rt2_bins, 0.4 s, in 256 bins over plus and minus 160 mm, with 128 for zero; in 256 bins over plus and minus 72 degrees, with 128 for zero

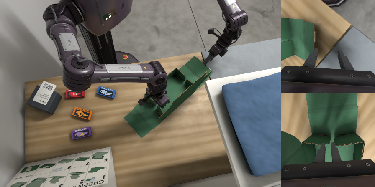R 543 -111 74, 17 -1 -99, -98 6 -17, 15. L 562 286 39, -3 -42 -91, 6 91 -42, 53. Base. Camera 679 -381 1054, -23 24 -94, 71 71 1

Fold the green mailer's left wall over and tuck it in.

0 128 128 128 128 128 128 219 127 106 134 113 129 127 130 128 128 128
